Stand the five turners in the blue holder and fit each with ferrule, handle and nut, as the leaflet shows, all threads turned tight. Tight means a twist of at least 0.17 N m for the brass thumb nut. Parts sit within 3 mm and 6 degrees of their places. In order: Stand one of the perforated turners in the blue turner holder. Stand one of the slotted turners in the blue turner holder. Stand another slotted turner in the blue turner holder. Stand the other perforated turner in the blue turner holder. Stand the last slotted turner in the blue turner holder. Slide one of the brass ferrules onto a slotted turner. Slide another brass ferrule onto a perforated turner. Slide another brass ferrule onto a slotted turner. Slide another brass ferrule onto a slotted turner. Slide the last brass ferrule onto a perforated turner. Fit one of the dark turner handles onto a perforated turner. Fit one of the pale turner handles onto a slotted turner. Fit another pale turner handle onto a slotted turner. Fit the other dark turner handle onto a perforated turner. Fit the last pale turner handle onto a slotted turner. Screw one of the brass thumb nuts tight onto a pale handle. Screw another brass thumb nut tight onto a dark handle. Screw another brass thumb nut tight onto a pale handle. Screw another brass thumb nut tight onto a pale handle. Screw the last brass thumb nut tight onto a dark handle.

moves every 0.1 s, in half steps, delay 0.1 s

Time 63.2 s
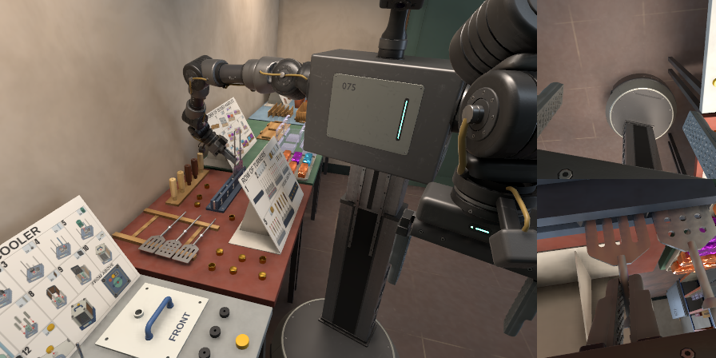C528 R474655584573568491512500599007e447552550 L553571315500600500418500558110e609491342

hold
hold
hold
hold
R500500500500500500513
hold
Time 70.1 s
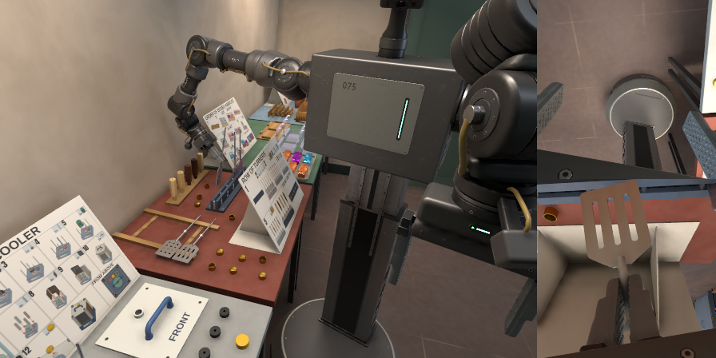C528 R463641558568569474523513596007e450535554 L553571315500600500418500558110e609491342

R532518552515506484500
R518518525506502493500
hold
hold
R500498500
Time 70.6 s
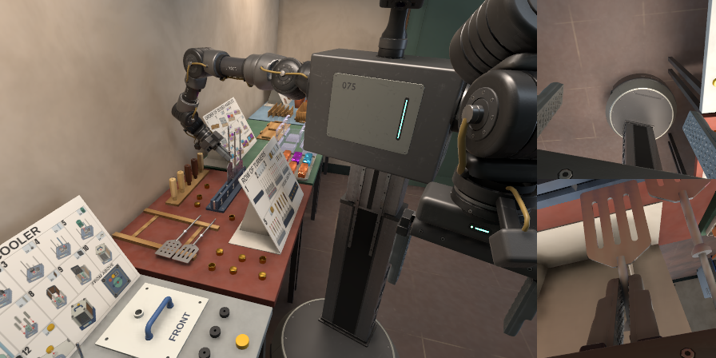C528 R469643568574563477529500596007e448543551 L553571315500600500418500558110e609491342

hold
R500502500
R500508500
R500514500
R500518500
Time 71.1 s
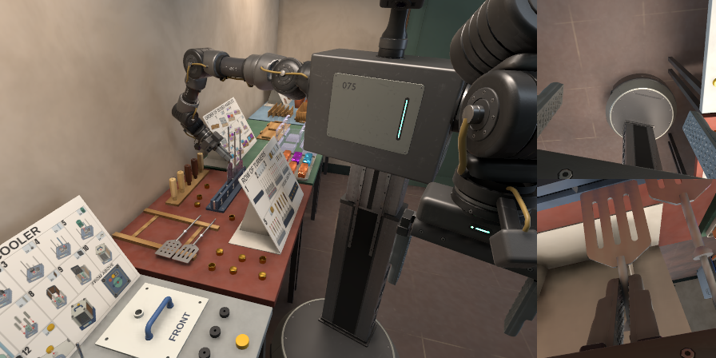C528 R469644568574563477529500596007e447543551 L553571315500600500418500558110e609491342

R499526498
R500536500501500502500
R500540500
R502536499500502500500
R500528500500504500500
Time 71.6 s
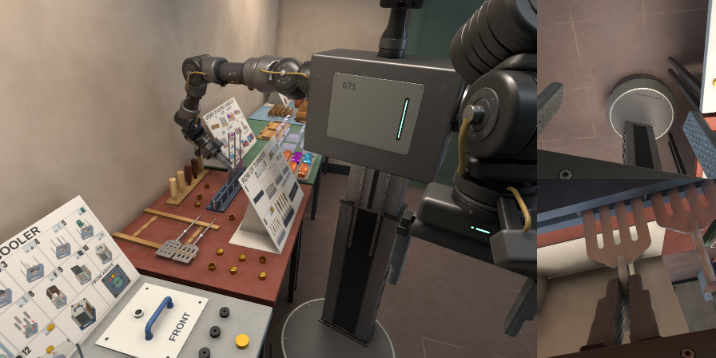C528 R469653567574563477529500596007e446549549 L553571315500600500418500558110e609491342

R500516500500506500500
R500506500
hold
hold
hold
R502500499500500500513
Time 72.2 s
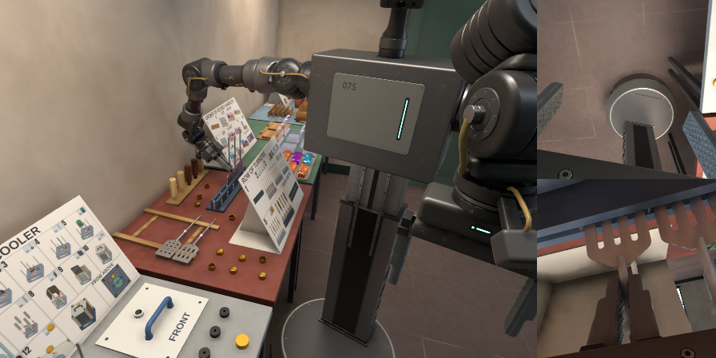C528 R469656567573563475532500595007e446553549 L553571315500600500418500558110e609491342

hold
hold
R500500500
hold
hold
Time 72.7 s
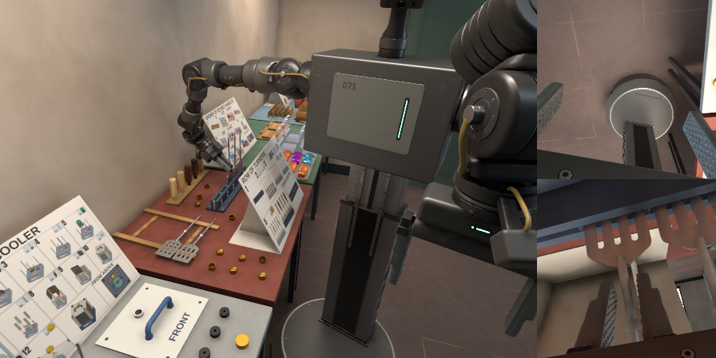C528 R469656567573563475532500595020e446553549 L553571315500600500418500558110e609491342

hold
R489486504
R477474507
R469466509501500502500
R471468502
R470476477494498507500
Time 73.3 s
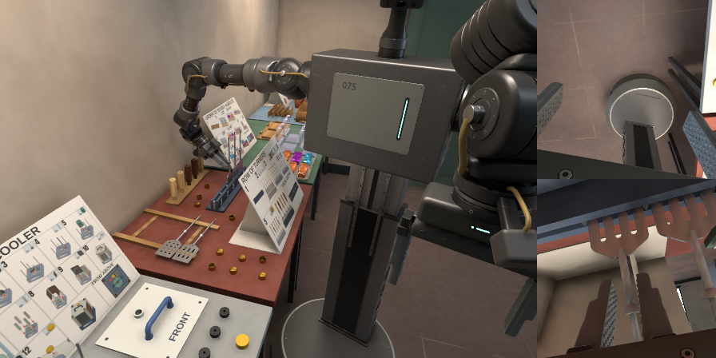C528 R465652569573564475532500595020e446551549 L553571315500600500418500558110e609491342

R470490443484492515500
R466512410467482532500
R460532387452472548497
R455540376445466559500
R453542375447464565500
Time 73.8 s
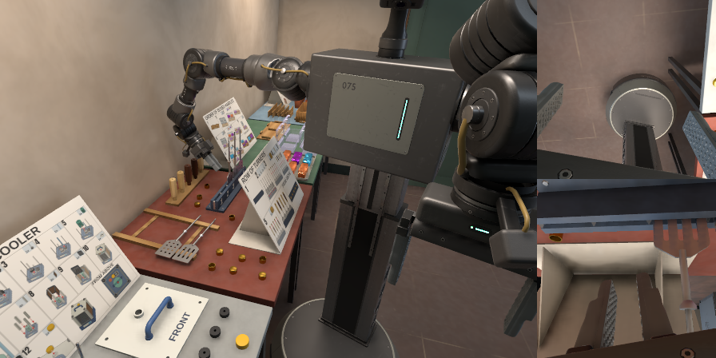C528 R457652553563572470518524595017e448543552 L553571315500600500418500558110e609491342

R452542377451462568500
R451542375451460570500
R451542375457460572500
R452540373462458574500
R453538375467458577500
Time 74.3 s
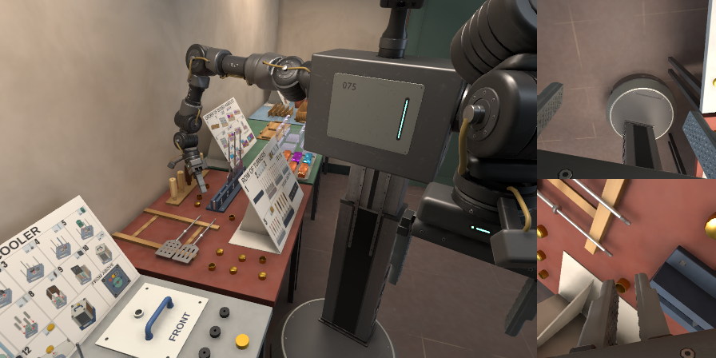C528 R445662522531582452463557574017e449542553 L553571315500600500418500558110e609491342

R452538377471458577500
R453538381477462575500
R457536386481468569500
R467528406489478549500
R478520431495488527500
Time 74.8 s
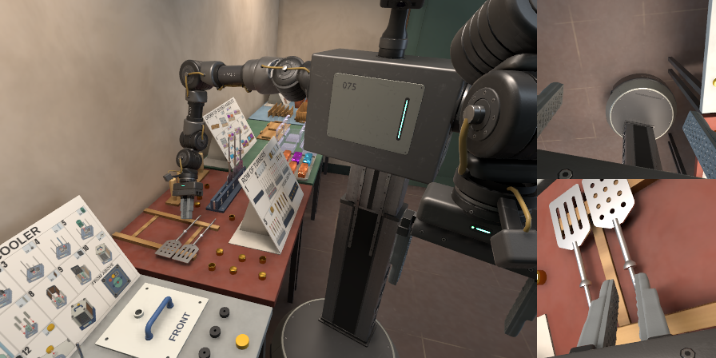C528 R433672492498578438413529540017e444555545 L553571315500600500418500558110e609491342

R489510466
R498506488499500503500
hold
hold
hold
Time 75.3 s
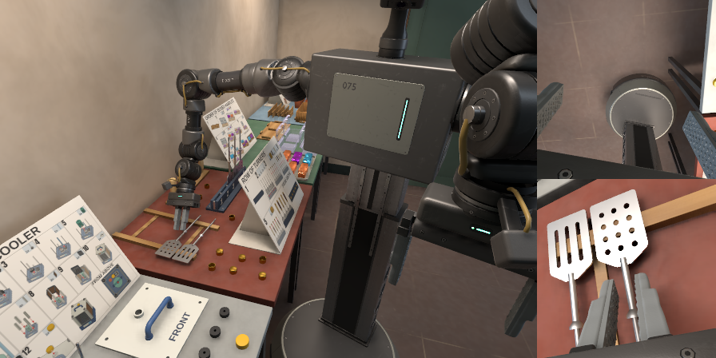C528 R430675482492576436408519535017e442560541 L553571315500600500418500558110e609491342

R502512495e492510484
R504526492e492524478
R503532486
R504532492
R502520493
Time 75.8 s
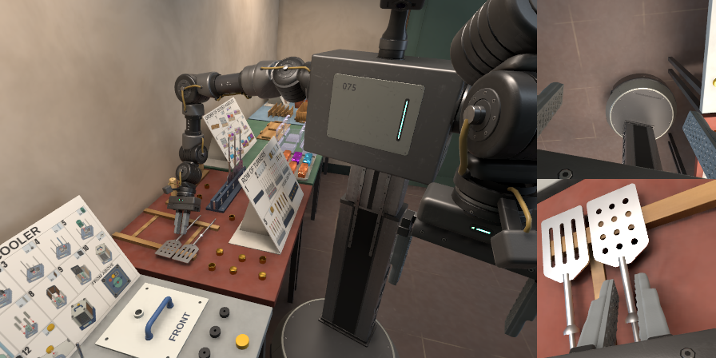C528 R431679481492576436408519535017e441564537 L553571315500600500418500558110e609491342

R501508497
hold
R502500499500500500483
hold
hold
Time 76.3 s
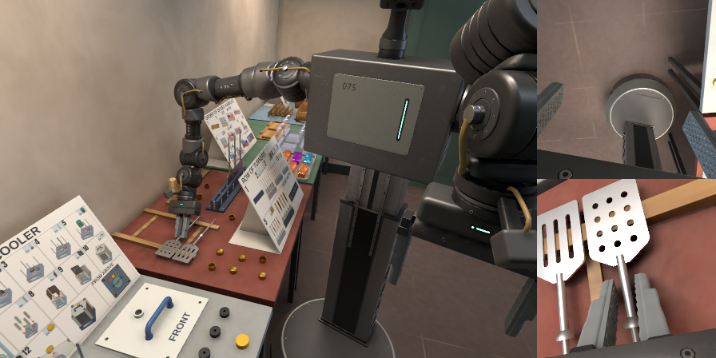C528 R431682480491576436408519535017e441567536 L553571315500600500418500558110e609491342

hold
hold
hold
R501476502
R500454506500502500500
R499436530500508489500
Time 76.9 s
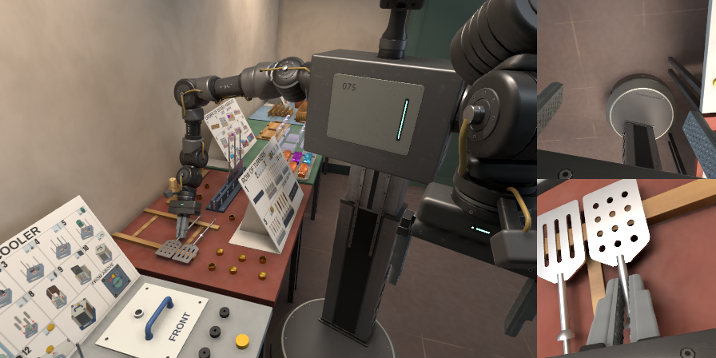C528 R431680480492576436408519535007e441565536 L553571315500600500418500558110e609491342

R499434560502514471500
R500438592506526448500
R503446604511538432500
R504450614518544423500
R511450614522546421500
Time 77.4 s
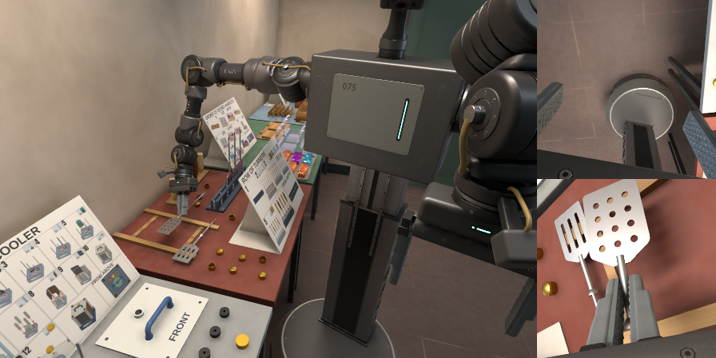C528 R431665497505580440426543552007e446549549 L553571315500600500418500558110e609491342

R521448614526548422500
R536446613531548422500
R550444605534546425500
R563444600538544426500
R576446593543542426500
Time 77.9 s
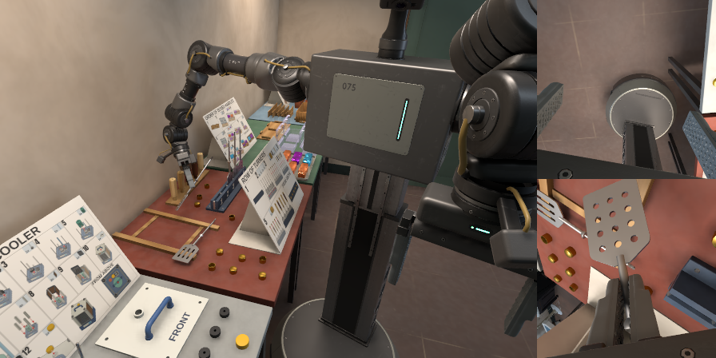C528 R438652524536579451490556582007e451539555 L553571315500600500418500558110e609491342

R584448586546542429500
R586456581548538435500
R585466577545532443500
R567492560532520460500
R545514541519510478500
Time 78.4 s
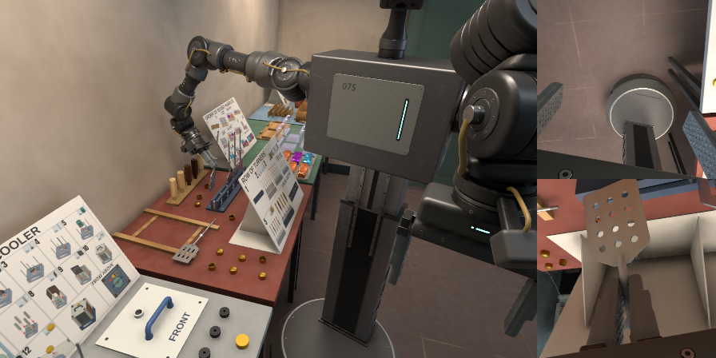C528 R458641546564567462542512590007e451536554 L553571315500600500418500558110e609491342

R524518519
R509508507503502497500
hold
hold
R503504501
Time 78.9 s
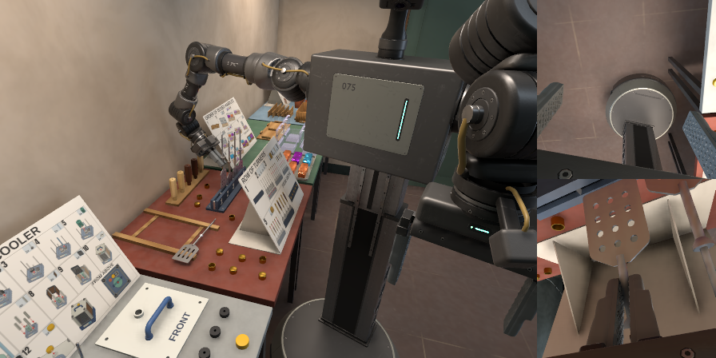C528 R464643551569563464547500588007e450540553 L553571315500600500418500558110e609491342

R501510502
R500516500
R500522500
R502532499
R500540500
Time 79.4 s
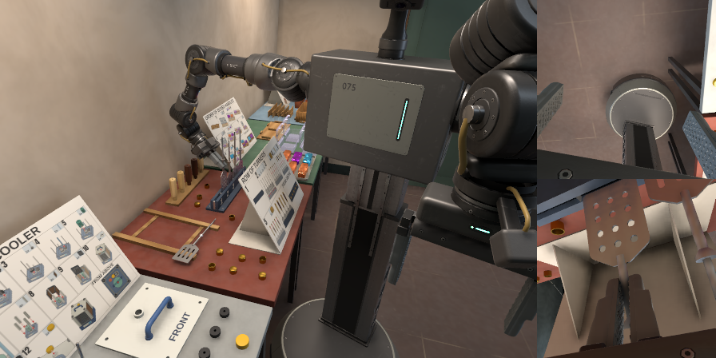C528 R464646551569563464547499588007e449542553 L553571315500600500418500558110e609491342

R500540500501502502500
R501534502501504502500
R501522502501504502500
R500510500500504500500
R500502500
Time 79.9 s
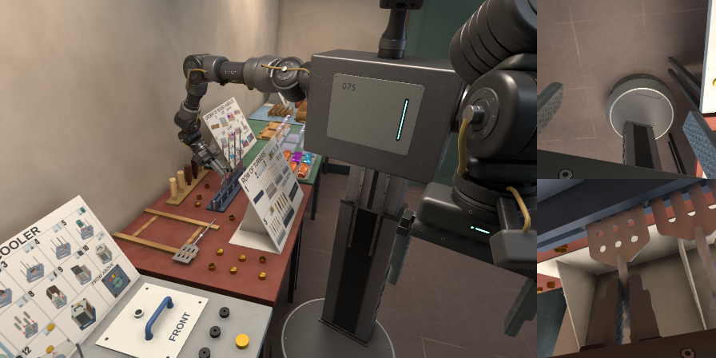C528 R464655551568563462548500587007e447549550 L553571315500600500418500558110e609491342

hold
hold
R500500500500502500513
hold
hold
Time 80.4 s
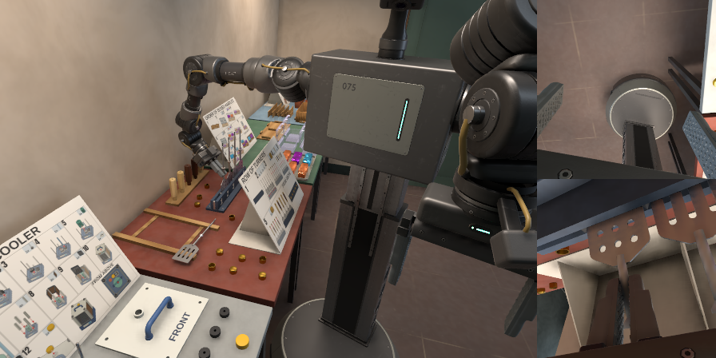C528 R464655551567563461550500587007e447549550 L553571315500600500418500558110e609491342

hold
hold
hold
hold
R489486506
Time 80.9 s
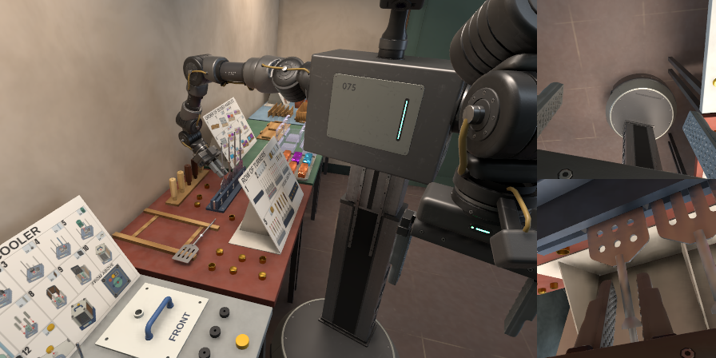C528 R464655551567563461550500587020e447549550 L553571315500600500418500558110e609491342

R479472512
R471462515
R468464506499498503500
R460480472489492515500
R453500437476484528497
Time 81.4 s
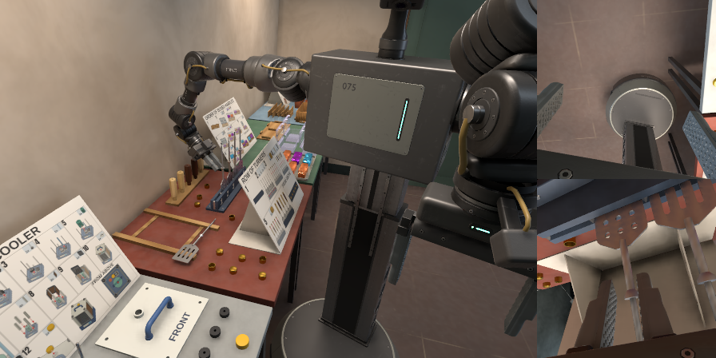C528 R457648553566564461549502587020e448546551 L553571315500600500418500558110e609491342

R447522411465474543500
R443534404457466557500
R442540398453460567500
R450540397456458570500
R462542393459458573500
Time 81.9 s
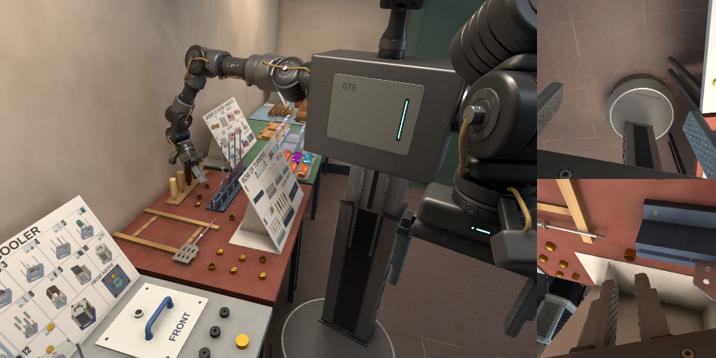C528 R444655530547575453513546588017e449543553 L553571315500600500418500558110e609491342

R472542393464458574500
R487540392468456574500
R497540390472454574500
R509538392477454575500
R517538393480454578500
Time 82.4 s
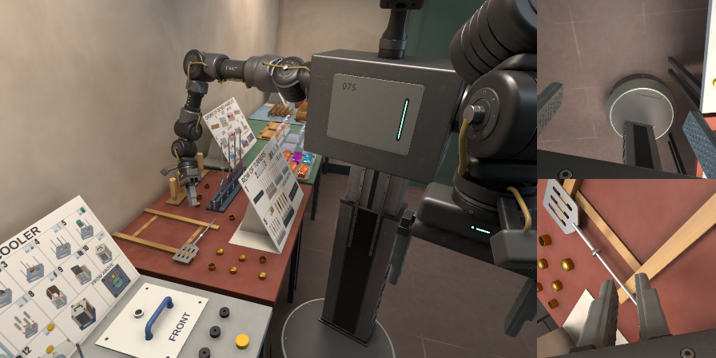C528 R439665503517580443447556563017e447546551 L553571315500600500418500558110e609491342

R524536395484458577500
R527534400487462569500
R525528418494474547500
R521520443499488526500e487542464
R514512469500496511500
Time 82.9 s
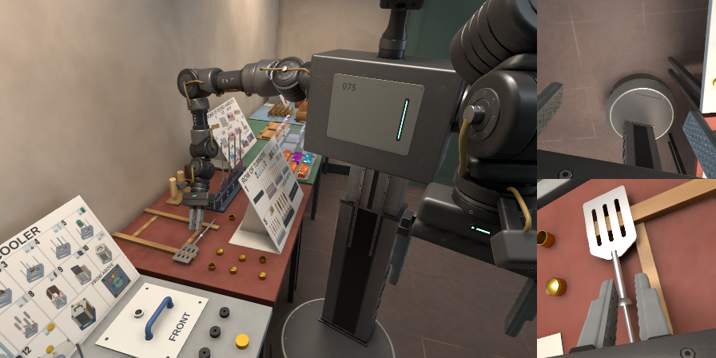C528 R444674479493577436409522536017e443559542 L553571315500600500418500558110e609491342

hold
hold
R500498500
hold
hold
hold
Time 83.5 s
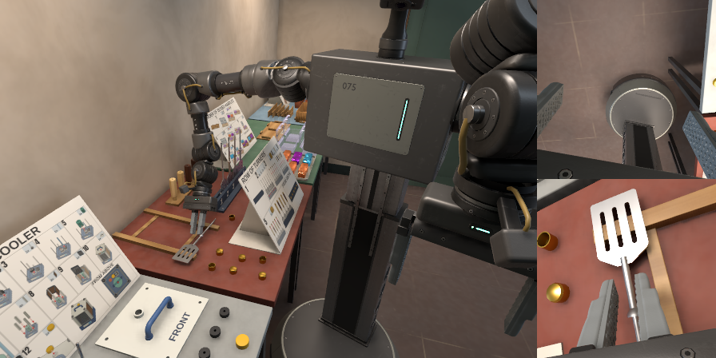C528 R446674477491576436408519535017e442562539 L553571315500600500418500558110e609491342

R500514496
R502526493
R504534488
R502532489
R502520493
hold
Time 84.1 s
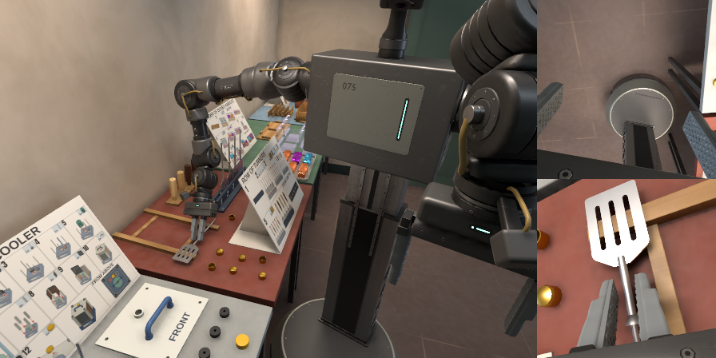C528 R446680475492576436408519535017e441568535 L553571315500600500418500558110e609491342

R503500501
R502500499500500500483
hold
hold
hold
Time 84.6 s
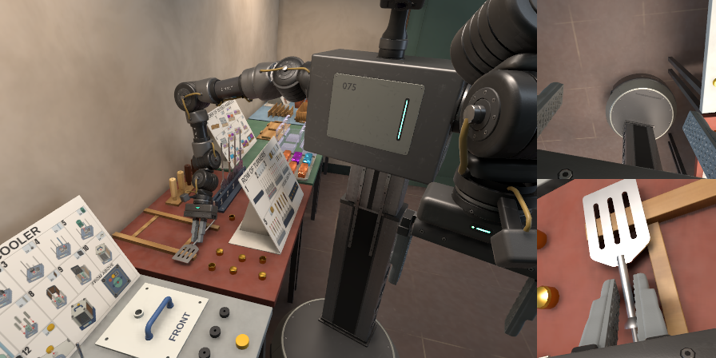C528 R446681474491576436408519535008e441569535 L553571315500600500418500558110e609491342

hold
hold
R500478500
R501454502499502498500
R502426506501508487500
R506410511502516471500
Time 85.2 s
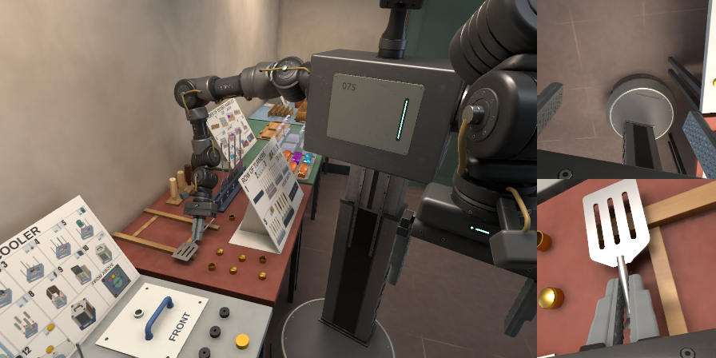C528 R446677474491577436409519536007e441565537 L553571315500600500418500558110e609491342

R508400522507528450500
R512400538511538432500
R515408556515544422500
R517422573520544422500
R520438587525544424500e543454546
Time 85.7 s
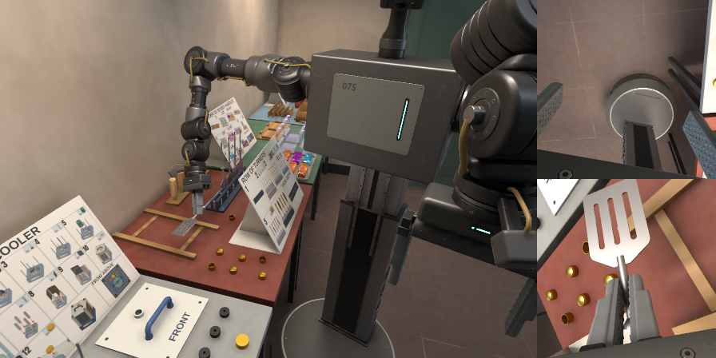C528 R449654482511581442437551559007e449543553 L553571315500600500418500558110e609491342

R520450597529546425500e534464532
R520460604534546425500e522476519
R521470607538544426500e506484504
R522476609542544429500
R522480609547542431500
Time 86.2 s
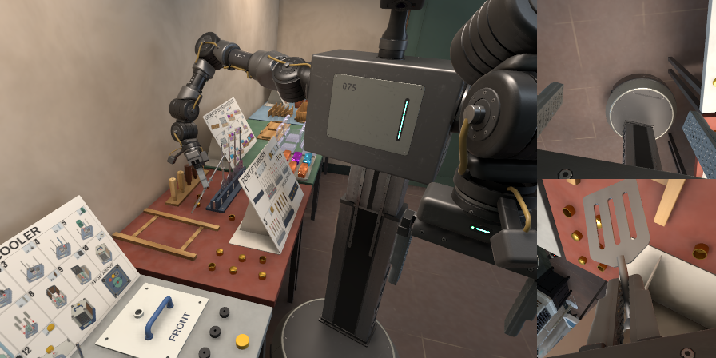C528 R454642506542577453502551586007e456534560 L553571315500600500418500558110e609491342

R520488610548538435500
R518496604546532440500
R516512582535522457500
R510524554521512475500
R506520528509504490500
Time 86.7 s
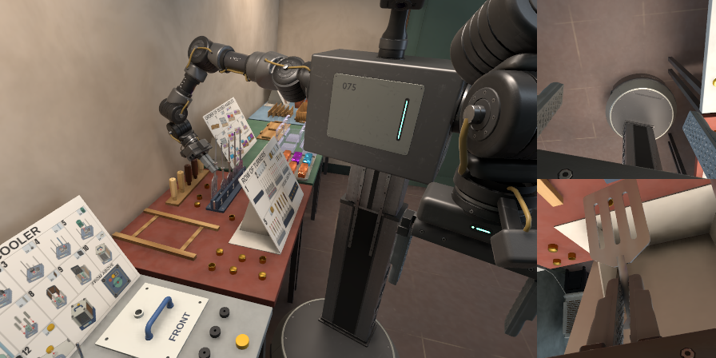C528 R458640531567564463545505589007e451538554 L553571315500600500418500558110e609491342

R502508512
hold
hold
hold
R500506500
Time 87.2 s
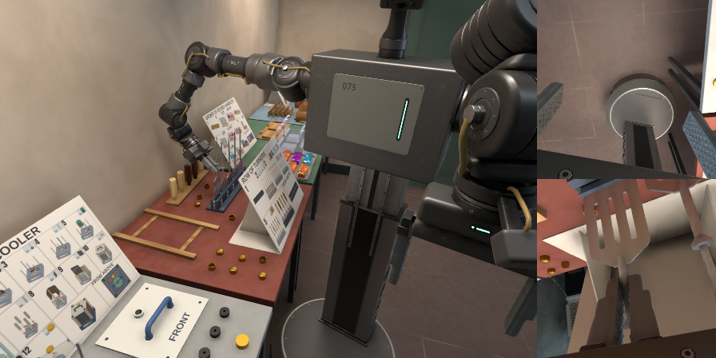C528 R459643535569563464546500589007e449541553 L553571315500600500418500558110e609491342

R500512500
R500518500
R500522500
R500532500
R500540500
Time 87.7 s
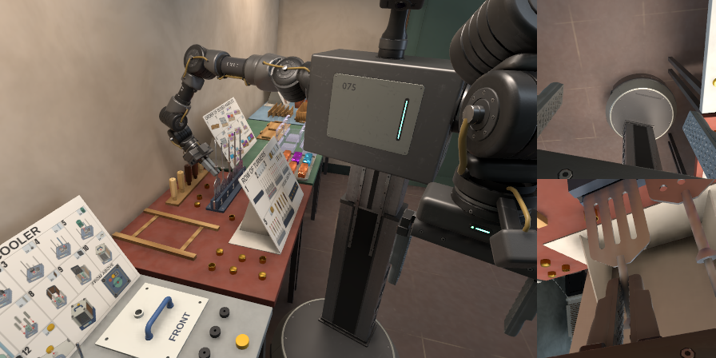C528 R459646535569563464546500589007e448544551 L553571315500600500418500558110e609491342

R500540500500502500500
R500532500501506502500
R500520500
R501510502501504502500
R500504500
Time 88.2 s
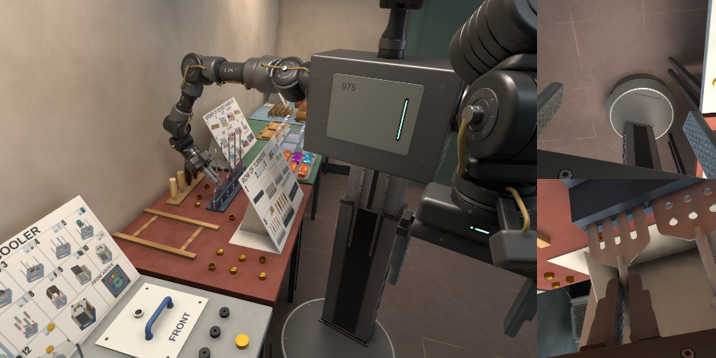C528 R459655535568563462548500587007e446549549 L553571315500600500418500558110e609491342

hold
R500500500502502499500
hold
hold
hold
